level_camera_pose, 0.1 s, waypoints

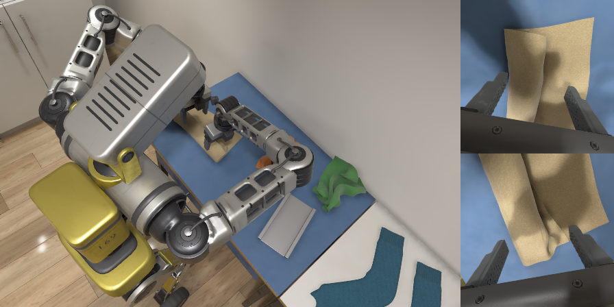R 60 935 622, -7 99 10, 80 0 59, 84. L -28 934 726, 3 100 -3, 80 0 59, 79. Base. Camera 1789, 9 85 52, 99 -11 0
R515734406493599510580500559084 L493734432503600497580500559079 B500500500

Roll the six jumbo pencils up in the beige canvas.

R518731407495600509587500549074 L492731437502600498584499555069
